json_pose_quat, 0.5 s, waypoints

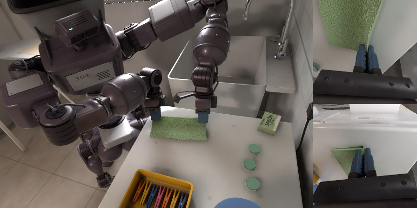R 476 180 32, 17 -12 -98, -78 59 -21, 4. L 591 335 32, 16 -13 -98, -79 58 -21, 4. Camera 1078 18 608, -74 22 -63, 40 91 -15
{"right": {"position": [0.476, 0.180, 0.032], "rotation": [0.050, -0.446, 0.889, -0.091], "gripper": 0.004}, "left": {"position": [0.591, 0.335, 0.032], "rotation": [0.041, -0.449, 0.887, -0.095], "gripper": 0.004}}

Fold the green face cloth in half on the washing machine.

{"right": {"position": [0.470, 0.185, 0.036], "rotation": [0.050, -0.447, 0.888, -0.095], "gripper": 0.050}, "left": {"position": [0.584, 0.339, 0.036], "gripper": 0.050}}
